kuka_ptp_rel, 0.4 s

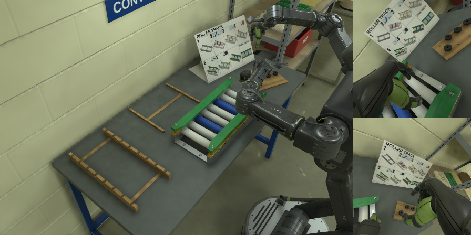R joints 110 41 -90 91 -112 101 -97, 563 -256 354, 0 -1 -100, 77 -64 0, 34, tips 15 13 124, 15 81 126, 6 44 74, -10 40 66, -21 39 60. L joints 85 -5 -93 74 55 -64 58, 511 -176 144, 0 0 -100, -87 50 0, 53, tips 15 -13 124, 23 -81 126, 7 -80 125, -10 -40 66, -21 -39 60. Torso joints 473. Base. Camera -2 1054 1156, 45 -55 -70, -77 -63 0

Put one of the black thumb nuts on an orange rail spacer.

R: PTP_REL {A1 0.04, A2 -0.08, A3 0.01, A4 0.05, A5 0.01, A6 0.09, A7 0.09}
R: GRIP(34.2)
L: PTP_REL {A1 0.05, A2 0.19, A3 0.03, A4 0.35, A5 -0.04, A6 -0.08, A7 0.14}
L: GRIP(52.5)
SET_base({forward -1.1, left -73.5, turn_left 0.00})
